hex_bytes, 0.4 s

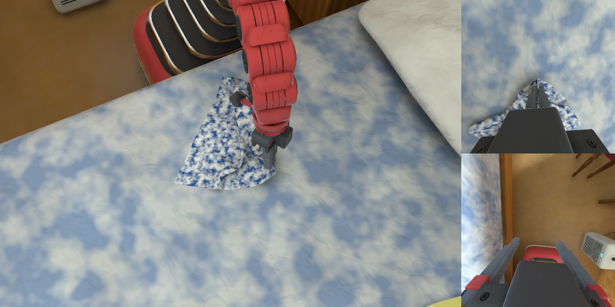R -587 837 712, 0 100 0, -43 0 90, 80. L 101 921 378, 7 98 -18, -56 -11 -82, 2. Camera 1617, 2 92 40, 100 -2 0

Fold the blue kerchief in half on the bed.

8007FF8008008008000005AC9F568984C740A84F17
